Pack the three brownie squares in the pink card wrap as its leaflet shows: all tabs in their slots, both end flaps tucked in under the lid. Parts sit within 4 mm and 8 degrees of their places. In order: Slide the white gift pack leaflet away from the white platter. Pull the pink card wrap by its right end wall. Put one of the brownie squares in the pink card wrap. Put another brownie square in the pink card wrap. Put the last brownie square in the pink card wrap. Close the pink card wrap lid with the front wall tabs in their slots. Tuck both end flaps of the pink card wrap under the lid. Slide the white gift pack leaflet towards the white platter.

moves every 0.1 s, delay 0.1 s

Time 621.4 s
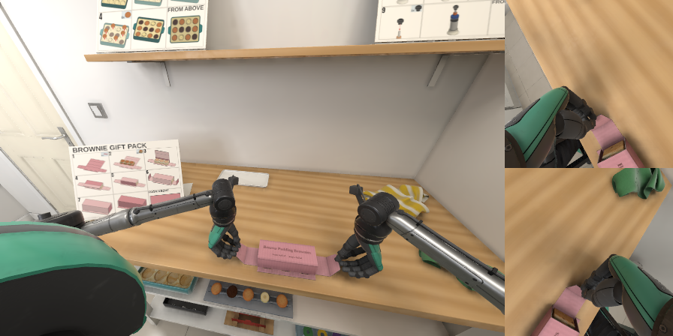C533 R563621319447585506584553490000t514540625i521548625m504550624r488551622l472553609e603572241 L485620328552585494584447489000t515455623i521447626m504450625r487449622l473447609e404569297 E528530

hold
Ri500499500
Rt502507498
Rt502508498 L503503499
Rt502508497
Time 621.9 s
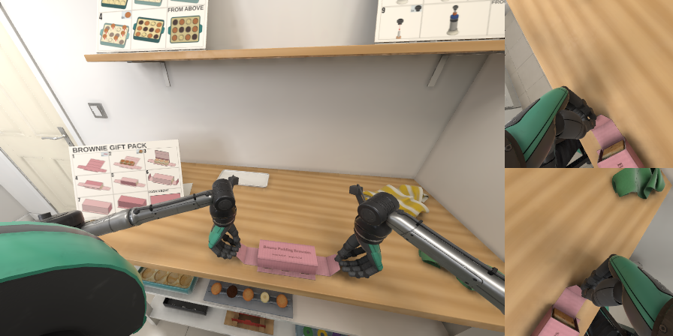C533 R563621319447585506584553490000t514541625i521550626m504550624r488551622l472553609e603572241 L485620328552585494584447489000t515455623i521447626m504450625r487449622l473447609e404569297 E528530

hold
hold
Rt502509497i499496498m500499500
Ri499495498
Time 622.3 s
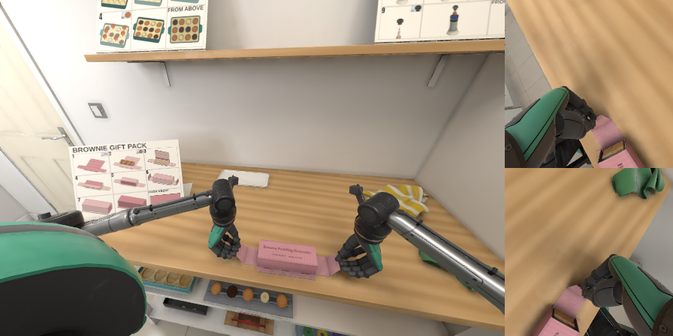C533 R563621319447585506584553490000t514542624i521551626m504550624r488551622l472553609e603572241 L485620328552585494584447489000t515455623i521447626m504450625r487449622l473447609e404569297 E528530

Rt502510497
Rt502511497i499494498
R496502501500500497500 L506502498500501502500
R491502501499500492500t502509497i500494498 L512502497500501508500
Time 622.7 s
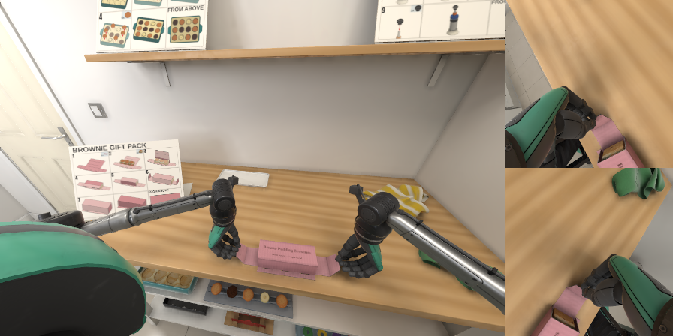C533 R562621319449586506585552490000t514543625i521551626m504550624r488551622l472553609e602572242 L485620328551586494585449488000t515455623i521447626m504450625r487449622l473447609e405570297 E528530

R486501502499500490500t502507497i500495498e490495516 L517502496500501510500
R484501503498500491500t502509496i500492497r500496500l500498500 L521502496500501508500
R484502502498500494500t501508497l501496500 L521503496500501505500
R486501502499500496500i499494498 L519504496499500504500e521507511
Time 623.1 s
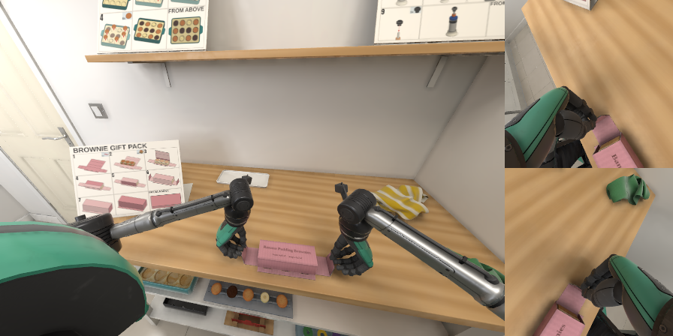C533 R557620320460591505591541489000t514542624i522550625m504547623r488548622l472552609e598570248 L491618328541591495590459487000t514458624i521451624m504451625r487449622l473447609e416577302 E528530

R487500502 L516503496499500503500e516499512
R487499502500500498500 L513500497e513495511
R490498501 L509499498500500501500e509495508
Rt502507498i500497498r500504500l500503500
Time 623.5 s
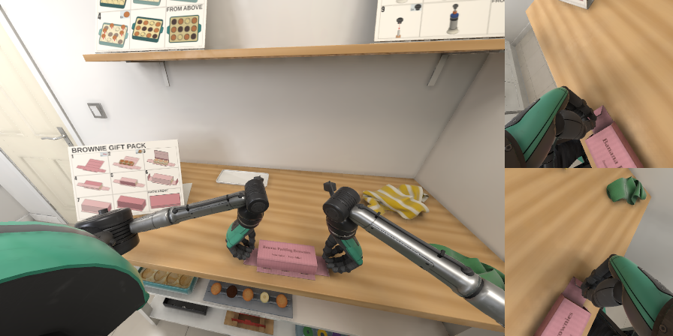C533 R552620320462592505592538489000t514542624i521551626m504550624r488547622l473549609e595570250 L496619326538592495592462488000t515456624i521448626m504451625r487449622l473447609e422576306 E528530

Rt502508498i500496498l500504500
Rt502509497i499495498
Rt502511497i499494498
Rt502510497
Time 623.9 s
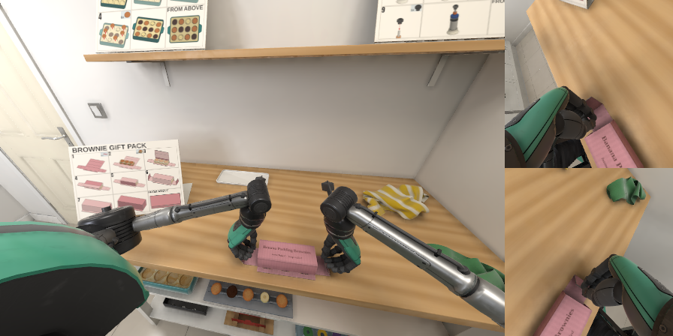C533 R552619320462593505592538489000t514543624i521552626m504550625r488551622l473553609e595570251 L496618326538593495592462488000t515456624i521448626m504451625r487449622l473447609e422576307 E528530

Rt502509497
Rt501507498i499494498
R506498499500500502500t501504498i499497499m500501500r500502500l499501500 L493498501500500498500t501495498i499504498m500500499r500498500l499498500
R516496498500500505500t501496499i500503499m500506500r499507500l499506500 L483496503499500495500t501504500i500497500m500494500r500493500l499494500
R525495496501500507500t501489500i500510500m500511501r500511500l501507500 L473495504499500494500t500511501i500490501m500492500r500492499l500490500
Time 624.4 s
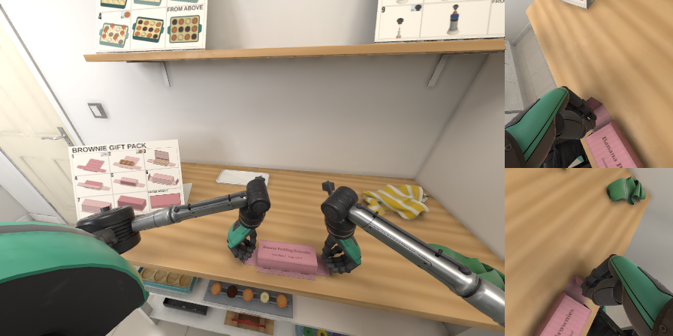C533 R553619319461592505591540489000t514543624i521552626m504551625r488552622l472554609e597570248 L494618327540592495591460488000t515456623i521447626m504450625r487448622l472446609e417574305 E528530

R532496495501500506500t501488500i500508499m500509500r500510500l500508500 L466496504499500495500t500513501i500490500m500491500r500492499
R533502495500500504500i500508500m500507500l500507500 L466502504499500496500i500493500m500491501r500493500l500493500
R530510496500500502500m500503500 L469510505499500497500
R523516497500500501500l500503500 L476515504m500497500l500498500
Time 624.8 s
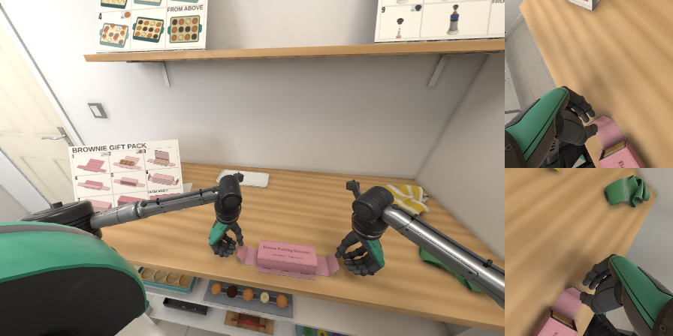C533 R566619318454588505588547490014t515532624i521561625m504561625r488563622l472563609e604570241 L481618328546589494588453488015t515468624i521437626m504439625r487439621l472436609e402563299 E528530

R514518498 L484517503
R507513499 L492514501
hold
hold
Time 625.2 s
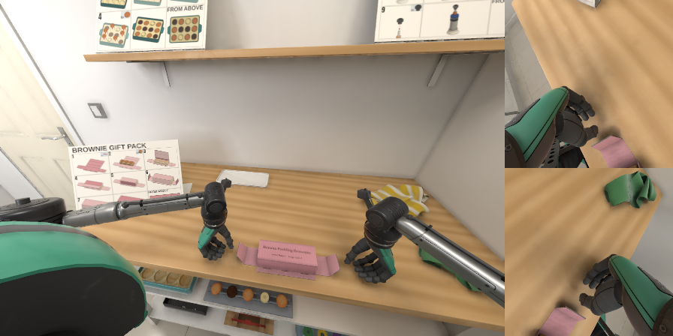C533 R572625317453588505588547490016t515531624i521563625m504562625r488563622l472565609e605571238 L475624329547588493587453488016t515469624i521437626m504438625r487437621l473435609e399560297 E528530

hold
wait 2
R499500501
hold
hold
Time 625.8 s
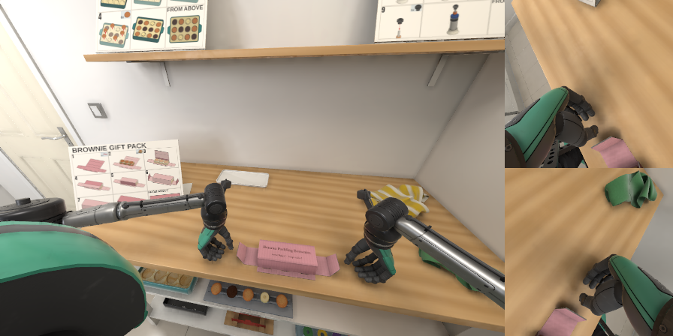C533 R572625317453588505588547490016t515531624i521563625m504562625r488563622l472565609e605571239 L475624329547588493587453488016t515469624i521437626m504438625r487437621l473435609e399560297 E528530

R494503501500500495500 L505505501501501505500
R488507502499500491500 L511508501502502509500
R485506503e492500512 L515506500
R484502502500500501500e495500507 L516502498500501499500
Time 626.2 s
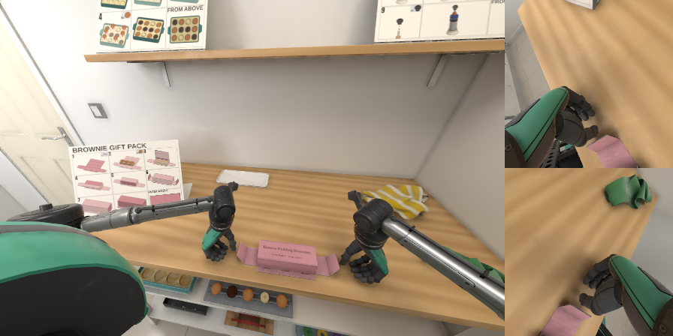C533 R568627318460592505591540489016t515531624i521563625m504562625r488563622l472565609e602572242 L479626329540592494591460486016t515469624i521437626m504438625r487437622l473435609e405568299 E528530

R485499501501500509500 L514499497498500491500
R486498501502500515500 L513497497498500485500
R486499501502500513500 L513499497498500487500
R484500502502500509500 L515501497499500491500
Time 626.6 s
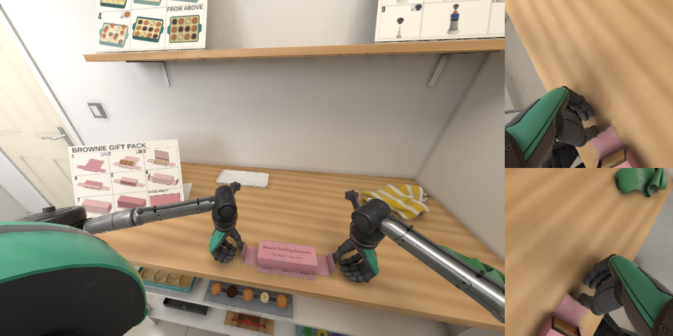C533 R561627319446584506584554490016t515531624i521563625m504562625r488563622l472565609e602574241 L486626328554584492583446487016t515469624i521437626m504438625r487437622l473435609e403567298 E528530

R484501503501500505500 L516501498
R486502502t500499501 L514501498
R491501501 L509500499
Rt500498501 Lt500502501
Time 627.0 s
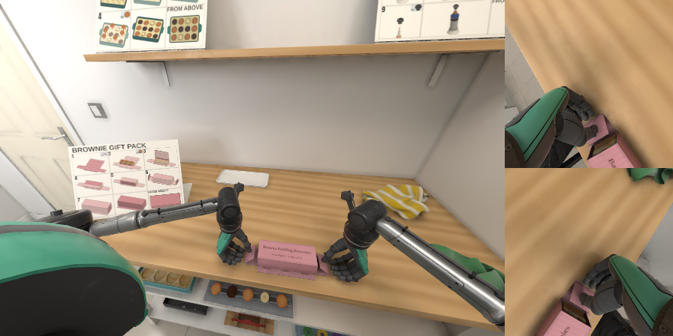C533 R555627320443582507581558491016t515532624i521563625m504562625r488563622l472565609e600575242 L491626328557582492581443487015t515468624i521437626m504438625r487437622l473435609e406570299 E528530

hold
hold
Lt501501500
R500501500 L501501500
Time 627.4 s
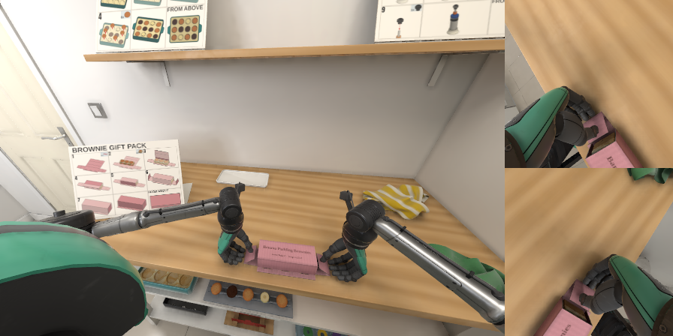C533 R555627320443582507581558491017t515531625i521563625m504562625r488563622l472565609e599575242 L491626328557582492581443487017t515469625i521437626m504438625r487437622l473435609e406570299 E528530

R499501500 L502501499
R497501500m500501500 L502501499e501499502
R496501500 L503501499t500501500
R496500500 L503500500m500499501
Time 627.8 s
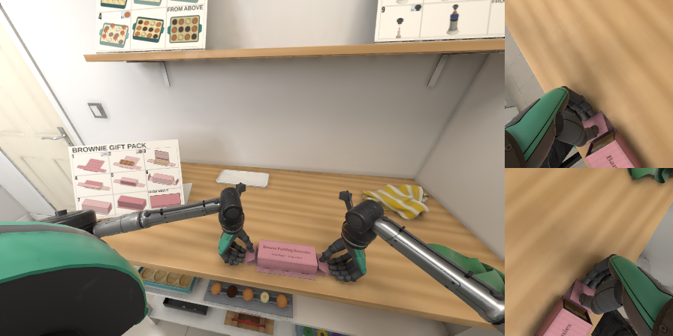C533 R555627320443582507581558491017t515531625i521563625m504563625r488563622l472565609e599575242 L492626328556582492581443487017t516469625i521437626m504438625r487437622l473435609e407570300 E528530

R497498500 L503498500m500499501
R497496500 L503495500
R497494501 L503493500t499500500
R497493501 L503493499500500499500
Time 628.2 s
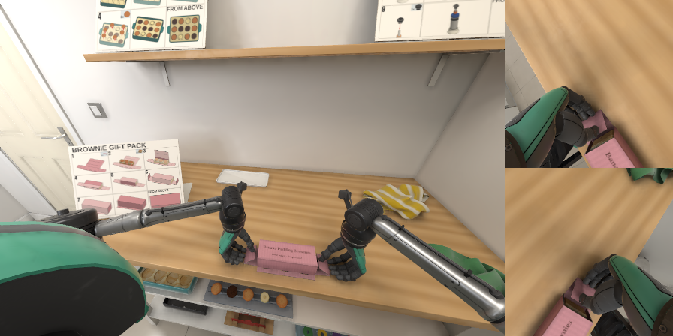C533 R554625320443582507581557490019t515530625i521563625m504565626r488563622l472565609e599575243 L492624327556582491581443487019t515470625i521437626m504435626r487437622l473435609e407570300 E528530

R496492500500500502500t500500499m500497500 L503493499499500498500t500499500m500503499
R495492500501500503500m500496500 L504492500499500497500t500499500m500504499
R495492501501500504500m500495499 L505492500499500496500m500505498
R495494501501500504500 L505493499500500495500i500502499
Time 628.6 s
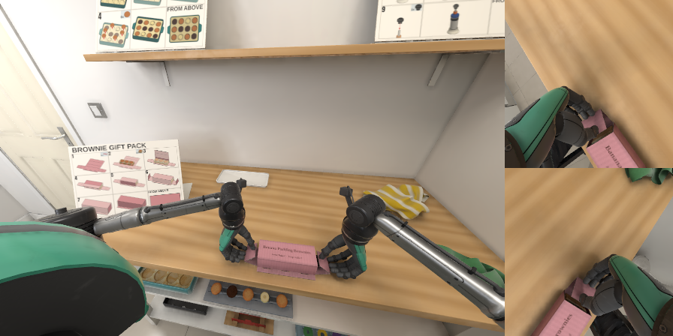C533 R553622320441580507580560491019t515531624i521564626m504566626r488563622l472565609e600574243 L493621327559580491579441488019t515469625i521437626m504434626r487437622l473435609e407569300 E528530

R496497501i500498499m500496498r500497500l500497500 Lm501506498
Ri500499500m500499500r500495500l500495500
hold
R498501500500500501500 Li500499501
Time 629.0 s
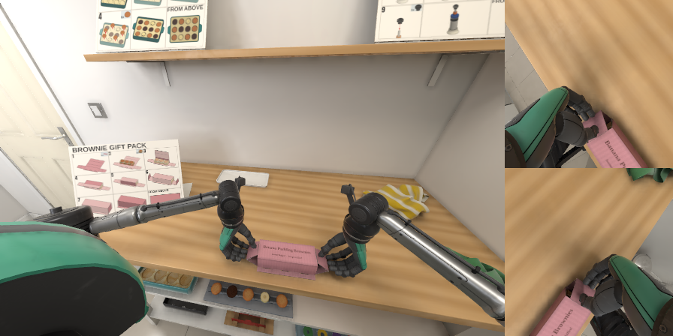C533 R553621320439579508579561491017t515531624i521562625m504563625r488559622l472561609e600574243 L494620327561579491578439487015t515469625i521439624m504438625r487437622l473435609e406569300 E528530

Li500498501
Lm500503500
R504501500500500502500 L496501501499500499500i499497501
R511500499500500503500 L489501502499500498500
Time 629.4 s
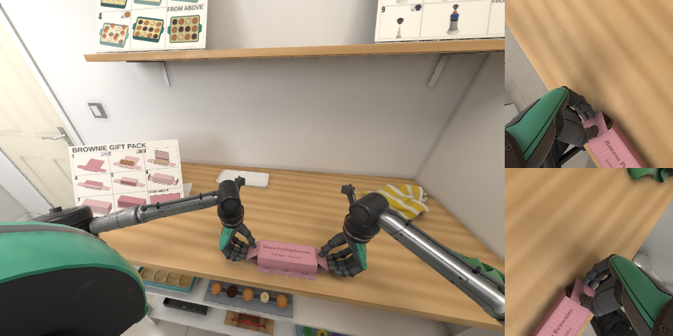C533 R553621320438578507578562491017t515531624i521562625m504563625r488558622l472560609e600574242 L493620327561579490578438488015t515469625i521438625m504439625r487437622l473435609e405568299 E528530

R518499499r500505500l500505500 L483500505500500498500i500499500m499501500
R521499499t500500501i500501500e509494493 L480499506m500498500
R522501501500500499500 L478500508m500497501
R523503503500500498500 L478502510500500502500m500497500
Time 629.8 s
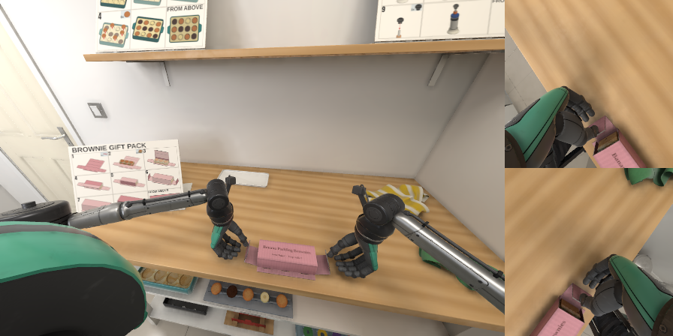C533 R561621320437578508577563491017t515530624i521563625m504563626r488563622l472565609e603573239 L485620330563577490576437488016t515469625i521437625m504439625r487437622l473435609e399560296 E528530

R519507503 L482507508
R513511502500500499500 L488512505
R507509500 L494509502
L497504500
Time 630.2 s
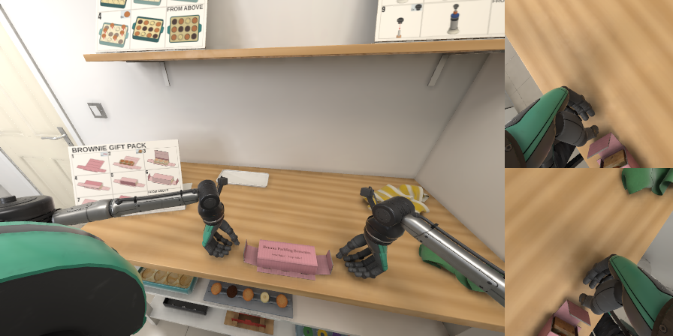C533 R567625321438578507578562491017t515531625i521563625m504563626r488563622l472565609e604573238 L480624332561578490577438488017t515469625i521437625m504437625r487437622l473435609e396557295 E528530

hold
hold
R493503499500501502500 L506502498500499498500
R487505499501502505500 L512504496499498495500
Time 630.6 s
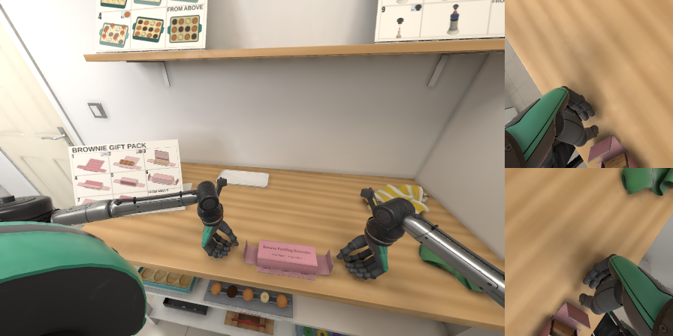C533 R566625321438578508577563491017t515531625i521563625m504563626r488563622l472565609e604573238 L480624332562578491577437488017t515469625i521437625m504437625r487437622l473435609e396558295 E528530

R485504500501501505500 L515503496499498495500
R486501501 L514501497
R486500502500500502500 L514500497500500498500
R486500502500500503500 L513500498500500497500
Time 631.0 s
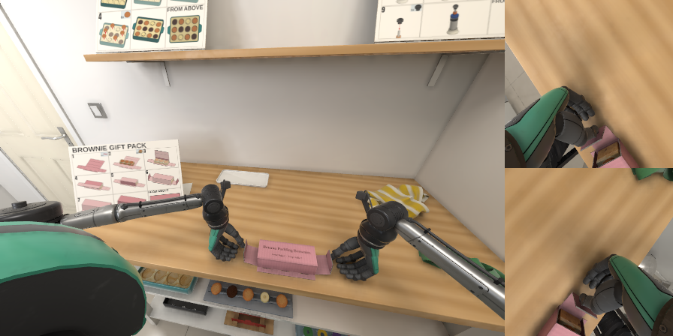C533 R560626321434575509574567490017t515531625i521563625m504563625r488563622l472565609e602575239 L487625330566574491574433490016t515469624i521437625m504438625r487437622l473435609e399562296 E528530

R488500502501500504500 L512500498499500496500m500500501
R490499502501500505500 L510499499499500496500
R494499501 L506499499500500497500t500501500m500499501
hold
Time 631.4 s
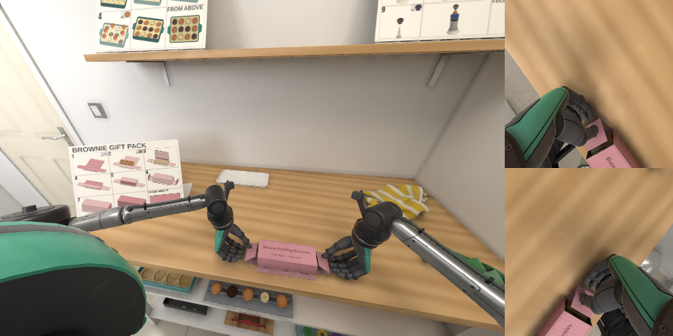C533 R556626322430571509570571491017t515531625i521563625m504563625r488563622l472565609e601576239 L491625330570571490570430490016t515468624i521437625m504438626r487437622l473435609e400564296 E528530

hold
hold
Rt500500499
R498499500500500502500 L502499500500500498500
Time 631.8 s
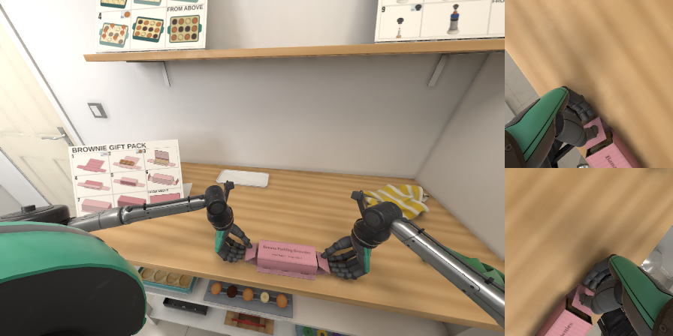C533 R556626321430571509570571491017t515531624i521563625m504563625r488563622l472565609e601577239 L491625330570571491570429490017t515469624i521437625m504437626r487437622l473435609e400564296 E528530

R495498501501500504500 L505498499499500496500
R493498501501500506500t500499500 L507498499499500494500
R492498501501500509500 L507498499499500491500
R494497501501500510500 L506497499499500491500
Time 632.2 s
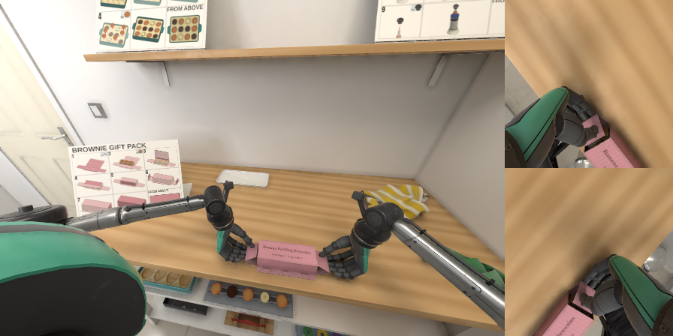C533 R553625322424564510563577492017t515531624i521563625m504563626r488563622l472565609e600578238 L494624329576564490563423491017t515469624i521437625m504437626r487437622l473435609e398563295 E528530

R496496500501500507500t500499501 L504495499499500493500
R498494500 L502495499499500496500
R499493500501500501500 L501493500
R500493500i500499500 L500493501m500501499
